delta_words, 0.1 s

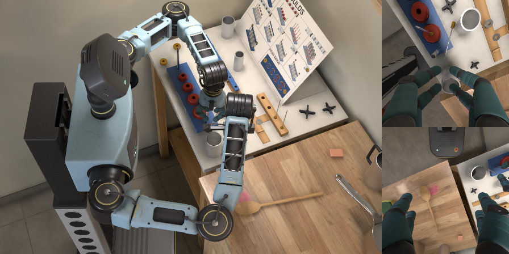R 129 1298 736, 0 100 0, -2 0 100, 112, tips 19 -66 131, 19 66 131, -19 66 131, -19 -66 131. L 74 1402 926, 0 100 1, 99 0 -11, 14, tips 18 15 131, 19 -15 131, -19 -15 131, -19 15 131. Base. Camera 1550, 0 85 53, 100 0 0

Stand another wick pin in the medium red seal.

R right 0 tipaway 0 L left 1 down 43 tipaway 0 close 1i500500500m500500500r500500500 B500500500
